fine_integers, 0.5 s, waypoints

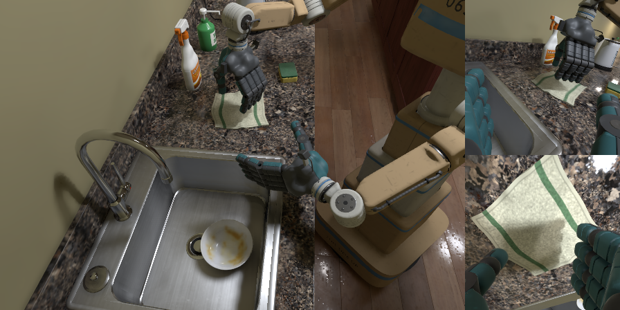R 512 -461 955, 11 1 -99, -30 95 -2, 99, tips 0 -66 181, 43 59 184, 14 59 184, -14 59 184, -43 59 184. L 596 -168 989, -1 -99 -11, -97 -2 23, 156, tips 0 97 180, 43 -93 183, 14 -93 183, -14 -93 183, -43 -93 183. Camera 974 258 1650, -32 -56 -77, -81 58 -8
51219,-46055,95515,-4571,30004,-69,9912,0,-6599,18079,4273,5893,18360,1425,5893,18360,-1424,5893,18360,-4273,5893,18360,59590,-16815,98873,13926,-11104,9899,15640,0,9658,18025,4273,-9336,18344,1424,-9336,18344,-1424,-9336,18344,-4273,-9336,18344

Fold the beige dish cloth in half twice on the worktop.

51188,-46067,95528,-4957,29956,-28,8925,0,-5816,18082,4273,5589,18359,1424,5589,18359,-1424,5589,18359,-4273,5589,18359,59549,-16822,98872,13935,-11103,9902,15640,0,9662,18023,4273,-9340,18342,1425,-9340,18342,-1424,-9340,18342,-4273,-9340,18342
